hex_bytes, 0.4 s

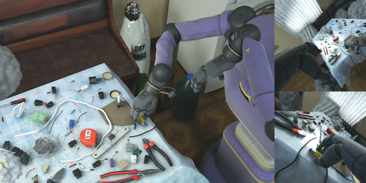R 71 1297 1036, 0 99 -17, -83 -9 -56, 18, tips 17 24 106, 26 58 107, 7 58 107. L 273 987 948, 0 100 0, 90 0 44, 83, tips 17 11 104, 26 -92 107, 7 -92 107. Camera 1315, 3 74 67, 100 -4 0

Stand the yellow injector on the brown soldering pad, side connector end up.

7FF800800800800800CCB8007CE8028008338038007DA806801800800800800800000800800800800800800800800800
